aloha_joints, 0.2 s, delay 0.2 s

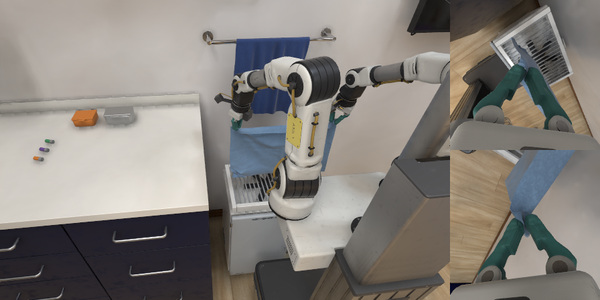R joints -24 -4 -10 125 -1 47 60, 392 -96 967, 20 5 -98, 69 70 18, 2. L joints -4 -3 -22 123 -2 47 28, 393 290 967, 20 7 -98, 70 -71 9, 2. Torso joints 565. Camera -406 436 1523, 76 -10 -64, -12 -99 1
[-0.070, -0.048, -0.382, 2.151, -0.030, 0.826, 0.488, 0.03, -0.423, -0.076, -0.176, 2.182, -0.018, 0.827, 1.041, 0.03, 0.565]

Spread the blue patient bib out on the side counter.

[-0.089, -0.041, -0.402, 2.158, -0.029, 0.812, 0.488, 0.07, -0.411, -0.069, -0.166, 2.188, -0.017, 0.814, 1.039, 0.06, 0.609]
